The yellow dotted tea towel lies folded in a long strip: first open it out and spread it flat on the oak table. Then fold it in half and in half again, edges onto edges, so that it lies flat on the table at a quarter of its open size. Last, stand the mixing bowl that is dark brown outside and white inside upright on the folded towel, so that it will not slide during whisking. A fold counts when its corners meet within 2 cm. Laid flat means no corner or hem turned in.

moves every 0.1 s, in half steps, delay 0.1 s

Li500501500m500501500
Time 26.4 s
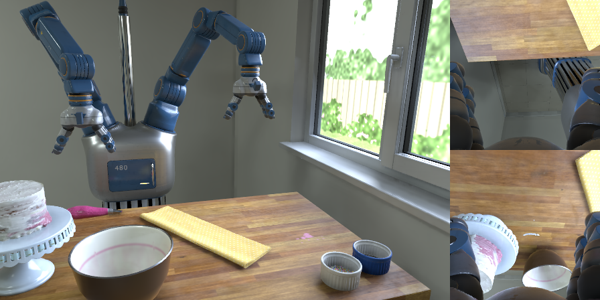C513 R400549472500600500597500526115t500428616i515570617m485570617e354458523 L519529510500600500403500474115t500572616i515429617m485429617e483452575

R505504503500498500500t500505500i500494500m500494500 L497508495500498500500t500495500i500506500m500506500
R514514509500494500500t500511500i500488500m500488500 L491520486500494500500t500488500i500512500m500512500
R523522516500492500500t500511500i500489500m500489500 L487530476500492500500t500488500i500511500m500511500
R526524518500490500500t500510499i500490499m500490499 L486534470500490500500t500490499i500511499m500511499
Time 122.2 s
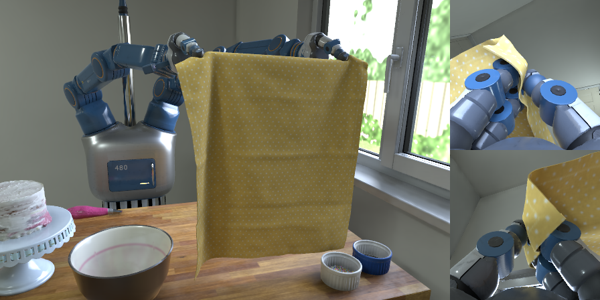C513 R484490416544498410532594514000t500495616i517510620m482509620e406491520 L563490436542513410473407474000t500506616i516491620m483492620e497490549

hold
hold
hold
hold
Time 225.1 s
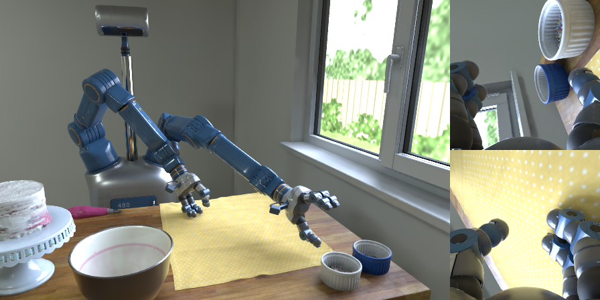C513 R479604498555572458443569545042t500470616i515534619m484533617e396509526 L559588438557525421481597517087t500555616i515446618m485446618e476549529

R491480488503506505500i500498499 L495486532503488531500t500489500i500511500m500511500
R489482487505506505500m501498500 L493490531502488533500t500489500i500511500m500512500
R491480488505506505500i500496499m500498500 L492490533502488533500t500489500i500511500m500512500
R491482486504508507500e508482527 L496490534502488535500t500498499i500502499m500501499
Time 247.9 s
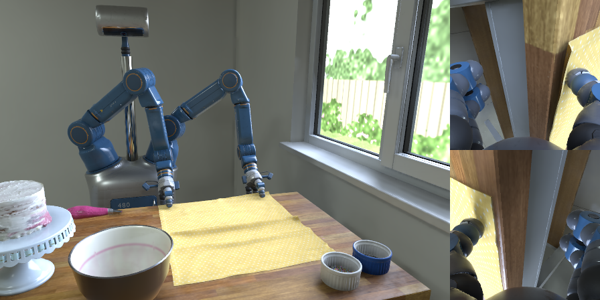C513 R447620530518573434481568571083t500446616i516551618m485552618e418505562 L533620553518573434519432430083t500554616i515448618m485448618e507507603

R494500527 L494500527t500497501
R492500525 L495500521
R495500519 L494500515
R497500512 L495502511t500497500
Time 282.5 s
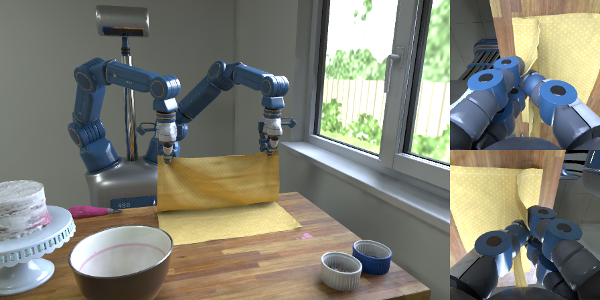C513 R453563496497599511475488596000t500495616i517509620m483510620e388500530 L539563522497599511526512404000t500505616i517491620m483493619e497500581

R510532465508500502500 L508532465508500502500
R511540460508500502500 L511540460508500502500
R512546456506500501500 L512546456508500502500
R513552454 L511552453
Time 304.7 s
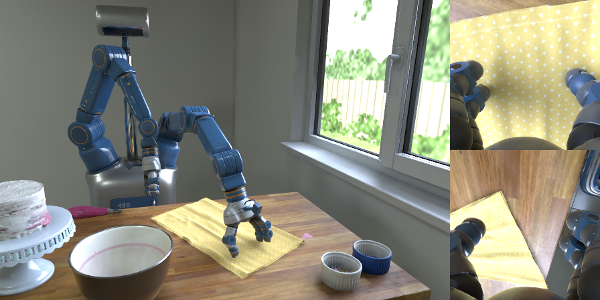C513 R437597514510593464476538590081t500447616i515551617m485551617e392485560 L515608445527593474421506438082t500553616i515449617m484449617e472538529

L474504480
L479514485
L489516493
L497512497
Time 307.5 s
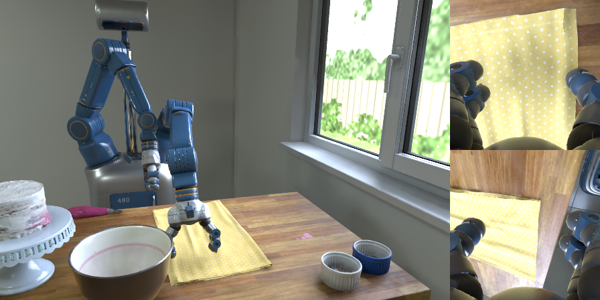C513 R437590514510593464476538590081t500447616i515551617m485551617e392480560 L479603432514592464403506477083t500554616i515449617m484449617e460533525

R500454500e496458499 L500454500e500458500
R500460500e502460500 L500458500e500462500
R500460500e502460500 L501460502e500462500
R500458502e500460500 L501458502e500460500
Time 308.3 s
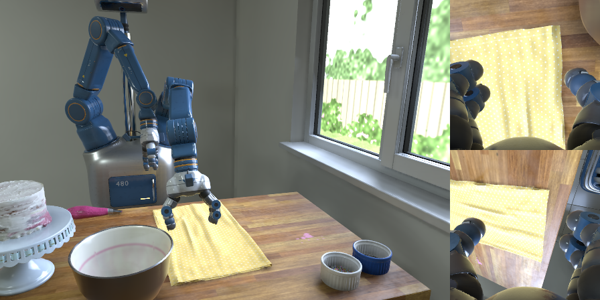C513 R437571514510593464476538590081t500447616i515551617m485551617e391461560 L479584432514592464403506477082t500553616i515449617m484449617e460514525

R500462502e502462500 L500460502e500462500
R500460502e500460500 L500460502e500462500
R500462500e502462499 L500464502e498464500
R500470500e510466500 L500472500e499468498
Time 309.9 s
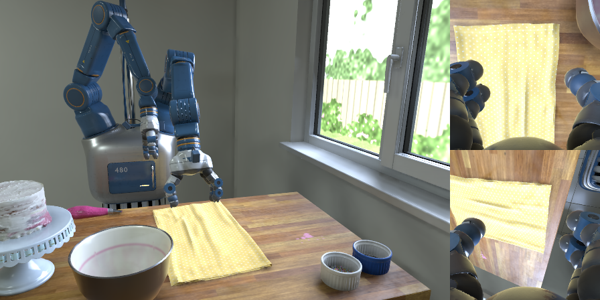C513 R437563514510593465476537590081t500447616i515551617m485551617e395449560 L480573439513592464406500465082t500553616i515449617m484449617e461492528

R503522503502498500500 L509504566493472513500
R505524505504498501500 L511504568493470513500
R505524505 L510504570494468515500
R505524505502500500500 L508506572494468515500
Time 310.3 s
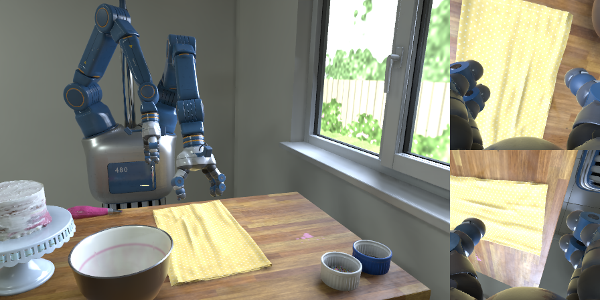C513 R438568515509594467475534590081t500447616i515551617m485551617e398452558 L482574454513591461417489446082t500553616i515449617m484449617e462479534

R505524503502498500500 L510506572492468515500
R505524505504498501500 L510506570492468515500
R505524505 L510506570494468515500
R503526503502498500500 L510508572495468513500
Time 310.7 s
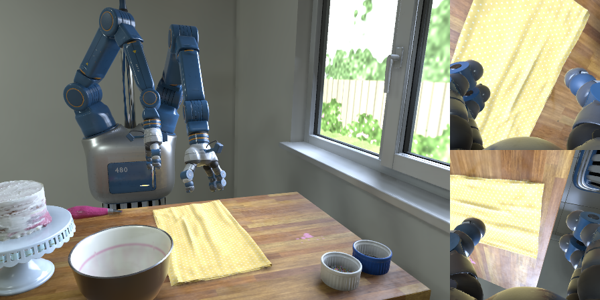C513 R439573516509595469474532591081t500447616i515551617m485551617e402455557 L484576469512590459434476428082t500553616i515449617m484449617e463470541

R505526503502498500500 L507512574493468513500
R503524505504498501500 L503516575492468515500
R505524505 L501520574492468515500
R505526505502498500500 L501522576492470515500
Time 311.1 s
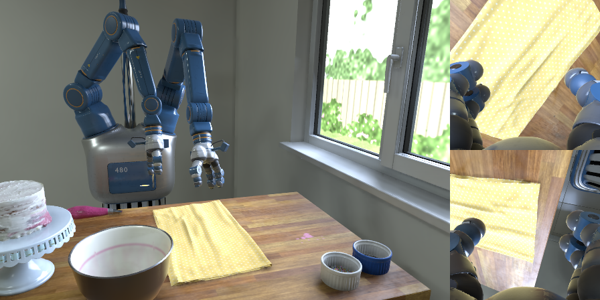C513 R440579516509595471472530591081t500447616i515551617m485551617e406459555 L486579485513589457457466417082t500553616i515449617m484449617e466464546

R505524505503498503500 L500524578492470515500e528494521
R504524507 L501526576492468515500e529498517
R503526505502500500500 L499526576494468515500e537504519
R503526505502500500500 L498526578494468515500
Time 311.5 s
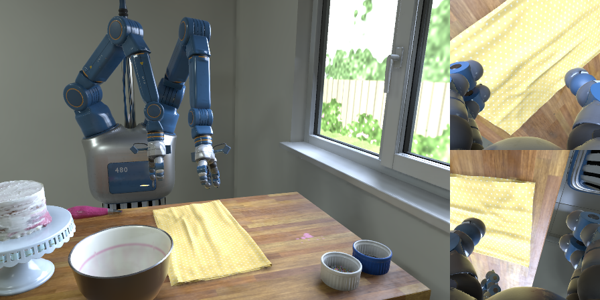C513 R441585518508596473471528591081t500447616i515551617m485551617e410463554 L486584502514588455482457411082t500553616i515449617m484449617e472463551

R505524505504498501500 L498526578492468515500
R505524505 L499526576492468515500
R503528503502498500500 L499530576493470513500
R505532505502498500500 L500534578493470513500e563538521
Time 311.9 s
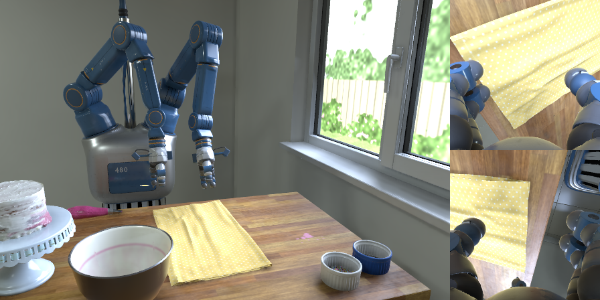C513 R442591518508597475470526592081t500447616i515551617m485551617e414467553 L485590518515587454508452413082t500553616i515449617m484449617e482466556

R507540506504500501500 L501544568495474513500e572554519
R507550506 L502558552496482509500e570572508
R506554501 L502564533497490503500e555578494
R502550500 L502562517500496502500e534572485
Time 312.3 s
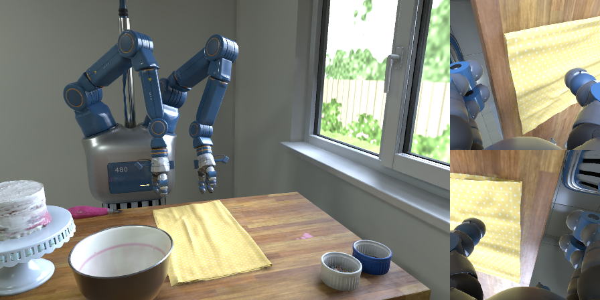C513 R444600519507597477470524592081t500447616i515551617m485551617e419474552 L486601532517587453527450418082t500553616i515449617m484449617e496477559

R500540498 L502554509
R500532500 L501544504
R502520500 L500528502e516534500
R500508500 Le511518507
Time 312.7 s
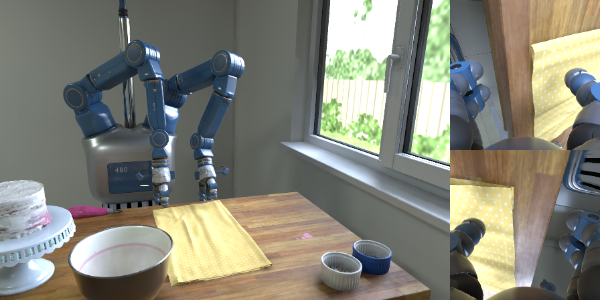C513 R444609519507597477470524592081t500447616i515551617m485551617e425483553 L486612533516587453528450418082t500553616i515449617m484449617e502491556

L500502502
hold
hold
hold
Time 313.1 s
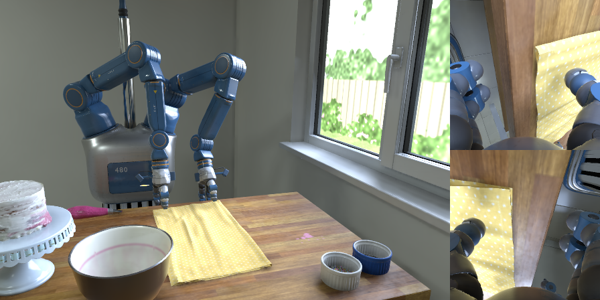C513 R444609519507597477470524592081t500447616i515551617m485551617e425484553 L486613533516587453528450418082t500553616i515449617m484449617e504493556

hold
R501498502
hold
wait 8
Re496498491
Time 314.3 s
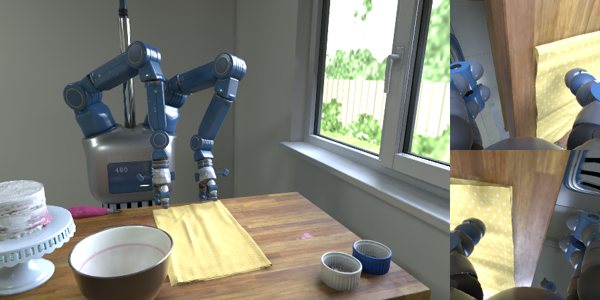C513 R444609519507597477470524592081t500447616i515551617m485551617e425484553 L486613533516587453528450418082t500553616i515449617m484449617e504493556

R498502501502498500500e488498473 L500500500
R495508503506500501500e456500416 L499502498
R499502496510500502500e422506369 L497506497
R501496486512500503500e419512380 L495508497
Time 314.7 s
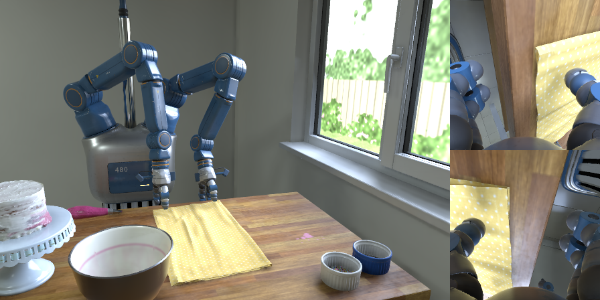C513 R444610520506598479469522593081t500447616i515551617m485551617e421483545 L486613533516587453528450418082t500553616i515449617m484449617e504493556

R501496488516500504500e439516418 L497508497
R499502496513500505500e459520445 L498510500
R500506500511500505500 L498512501
R498508500510500502500 L498512500
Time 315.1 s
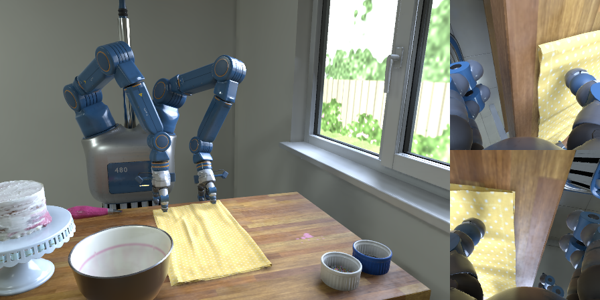C513 R444610518503599488469512594081t500447616i515551617m485551617e408487525 L485615533516587453528450418082t500553616i515449617m484449617e504496555

R499508498 L499510498
R500506500 L500506502
R500504508498500500500 L501502506498500500500
R501506513492500498500 L502502511498502500500
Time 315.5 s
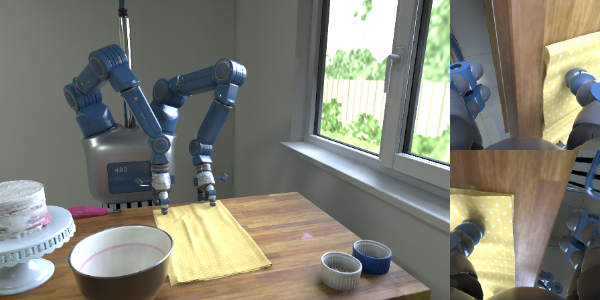C513 R444611517503600492469508595081t500447616i515551617m485551617e405489521 L485617532516587453528450418082t500553616i515449617m484449617e504498554

R502508517488502497500 L503502513498502500500
R505508524485502494500 L507502516496502499500
R504510528483502494500e580488613 L508502520496502499500
R501510529482502496500t500502500e565500599 L505502522496502499500
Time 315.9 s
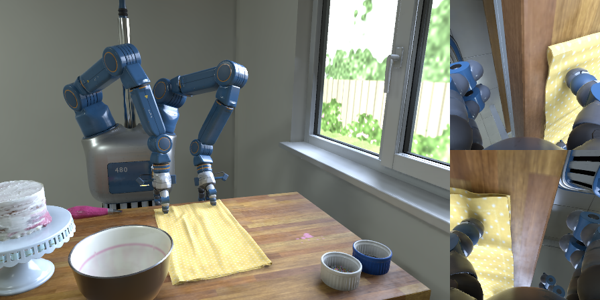C513 R444613520505599484470517594083t500446616i515551617m485551617e415486533 L486618535516586451526448419082t500554616i515449617m484449617e506500556

R500510527482504496500e536508556 L505502522496502499500
R502510525481504494500e512514511 L504502519496502499500
R506512528477504493500t500502500 L506502520496504499500t500498500
R507512532475502492500 L507502522496504499500
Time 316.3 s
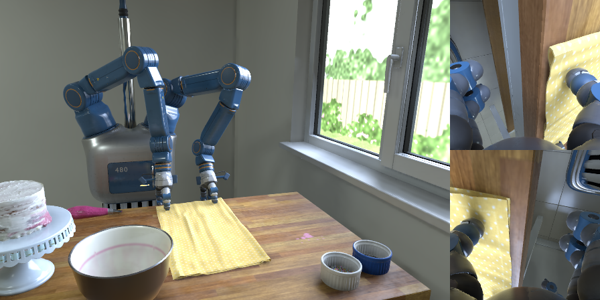C513 R445615526508595470472531591082t500446616i515551617m485551617e424487546 L487618540516584448524445420083t500554616i515449617m484449617e509502560

R508512535477502493500 L508502527494502499500e513512515
R507512530477504493500 L508504527494502499500
R504510526479504493500 L507502524496502499500
R503510523481502495500t500502501 L506502520496502499500
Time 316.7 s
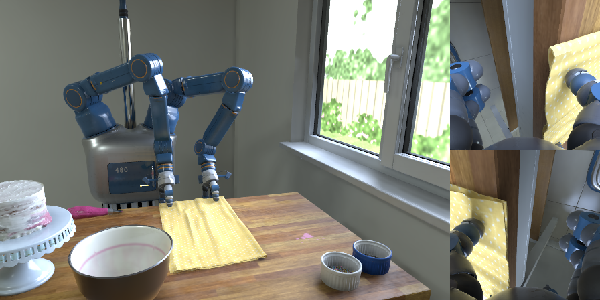C513 R447617533513587453477549584082t500447616i515551617m485551617e429494551 L488619545516582444522442421082t500553616i515449617m484449617e512505564

R504508519484502496500 L505502515496502499500
R503506515488502497500t500503501 L503502513498502500500
R500504508494500499500
R500502502498500500500 L501500502
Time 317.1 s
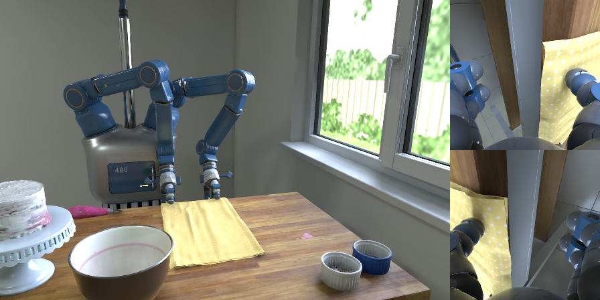C513 R447619537515580442480560578082t500446616i515551617m485551617e433499558 L489619548515580442520440423082t500553616i515449617m484449617e514507568

hold
Rt500503500 L500500500
hold
hold
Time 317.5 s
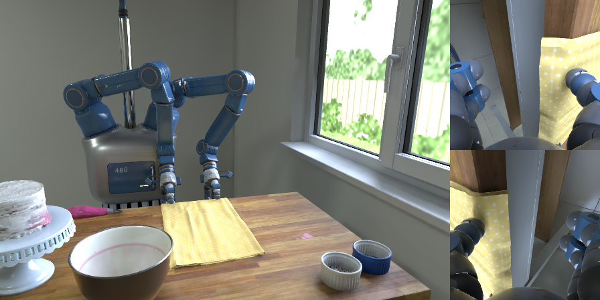C513 R447619537515579441480561577082t500447616i515551617m485551617e433499559 L490619549515580442520440423082t500553616i515449617m484449617e515507568

hold
hold
Rt500503500
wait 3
Lt500498501
R501500494500500500500t500501500i500495500m500495500 L501498494498500500500t500494500i500505500m500506500
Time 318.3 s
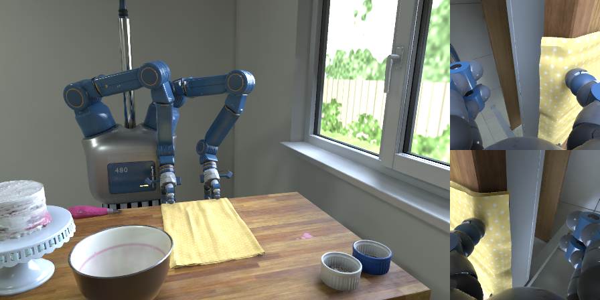C513 R447619537515579441480561577081t500447616i515551617m485551617e433499559 L490619549515580442520440423082t500553616i515449617m484449617e515507568

R505496481496500499500t500500499 L505496481495500497500t500495500
R508492467492500498500t500499500i500495500m500495500 L509494469491500496500t500495500i500505500
R509492461488500497500t500499500i500495500m500495500 L510492465488500497500t500499500i500501500m500501500
R511492463488500497500t500507500i500496500m500496500 L508492465488500497500t500493500i500505500m500505500
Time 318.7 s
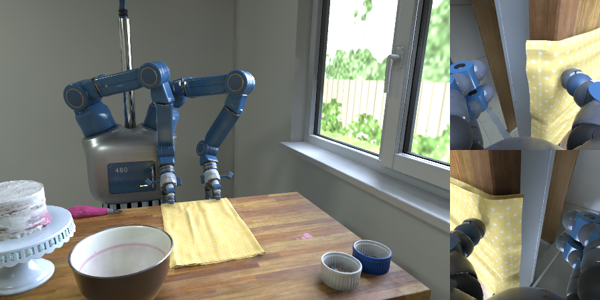C513 R449618532516577438481564574077t500447616i515547617m485547617e433499559 L491618544517577438519436426072t500548616i515453617m484454617e514507568

R510494467490500498500t500503500i500498500m500498500 L508494467490500498500t500498500i500503500m500502500
R507494471492500498500t500505500i500499500m500499500 L507496471492500498500t500495500i500505500m500504500e495498486
R505496477t500505500i500496500m500496500 L505496477t500500499i500501500m500501500e493496486
R504498484t500513499i500489499m500489499 L504496484t500501500
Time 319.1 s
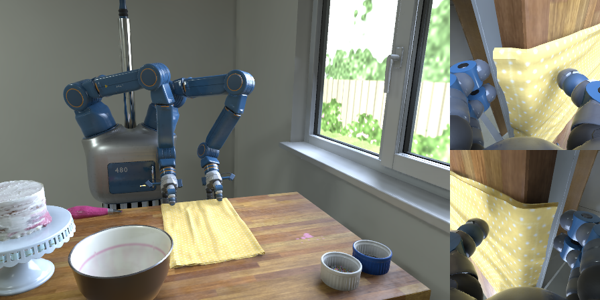C513 R450617526517572433482569570070t500452616i515544617m485544617e433501558 L493617537518572433518431430065t500544616i515457617m484456617e514507566

Rt500502500i500499500m500499500 Lt500501500
Rt500499500i500503500m500503500
Ri500505500
hold
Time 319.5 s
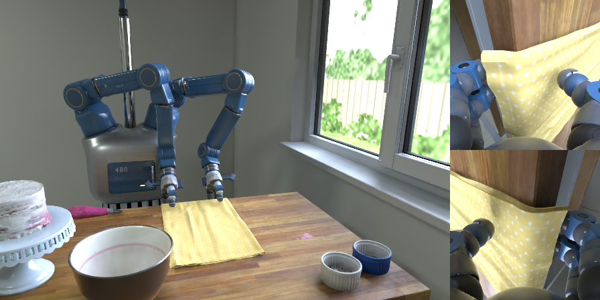C513 R451617524517572433482569570063t500456616i515541617m485541617e433501557 L493616536518572433518431430066t500545616i515457617m484457617e513506565

R500498502t500505500i500495500m500495500 L500498502t500495500i500505500m500505500
R499498506i500495500m500495500 L499496504
R498496508i500495500m500495500 L499494506t500495500i500505500m500505500
R498494508t500505500i500495500m500495500 L498494508t500495500i500505500m500505500
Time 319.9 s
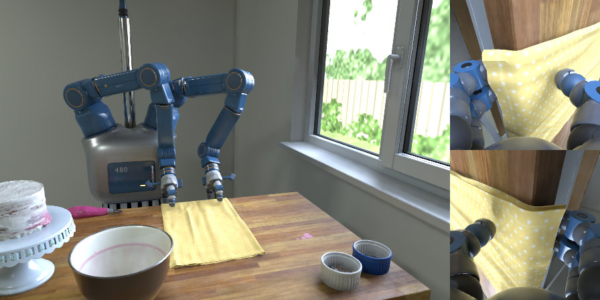C513 R451616525517572433482569570058t500459616i515539617m485539617e433501557 L493616536518572433518431430059t500541616i515460617m484460617e513506566

R498492508t500505500i500495500m500495500 L498492508t500495500i500505500m500505500
R496492507502500500500t500505500i500495500m500495500 L499492506502500500500t500495500i500505500m500505500
R497492505504500501500t500505500i500495500m500495500 L499492506504500501500t500495500i500505500m500505500
R499490506t500505500i500495500m500495500 L496490507t500495500i500505500m500505500
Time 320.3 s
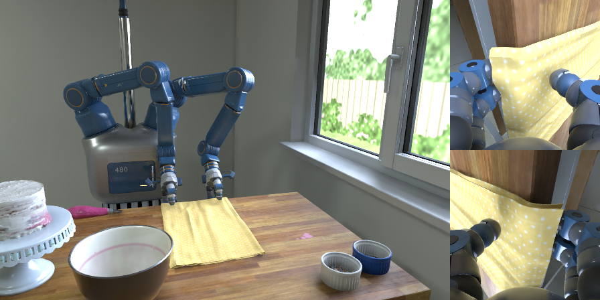C513 R450615526517573433482569570048t500464616i515534617m485534617e433499558 L493614538518573434518431430049t500536616i515465617m484465617e514504566

R499490506t500505500i500495500m500495500 L496490507t500495500i500505500m500505500
R498492508t500505500i500495500m500495500 L499490506t500495500i500505500m500505500
R499492506t500505500i500495500m500495500 L499492504t500495500i500505500m500505500
R500492502t500505500i500495500m500495500 L500494502t500495500i500505500m500505500
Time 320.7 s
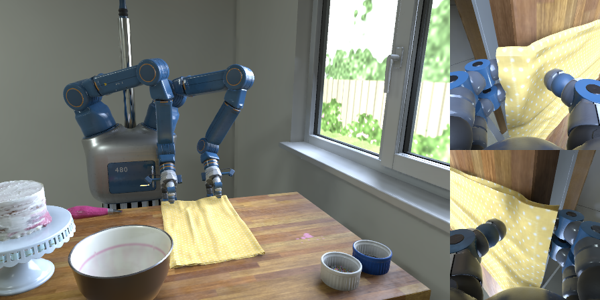C513 R450613528517573434482568571037t500470616i515529617m485529617e432497558 L492612539518573434518432429038t500531616i515470617m484470617e513502567

R500494500t500505500i500495500m500495500 L500494502t500495500i500505500m500505500
R500494502t500505500i500495500m500495500 L500494502t500495500i500505500m500505500
Rt500505500i500495500m500495500 L500494502t500495500i500505500m500505500
R499496504t500505500i500495500m500495500 L499496504t500495500i500505500m500505500
